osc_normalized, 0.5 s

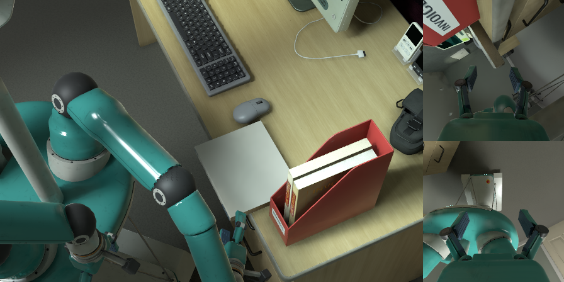R 285 -146 232, 0 0 -100, 0 -100 0, 96. L 467 131 36, -29 91 -30, -40 -40 -83, 67. Camera 738 -489 1489, -24 48 -84, 93 37 -5

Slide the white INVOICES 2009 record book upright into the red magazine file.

[0.000, 0.000, 0.000, 0.000, 0.000, 0.000, -1.00, 0.009, 0.004, -0.006, 0.013, 0.011, 0.003, -0.39]
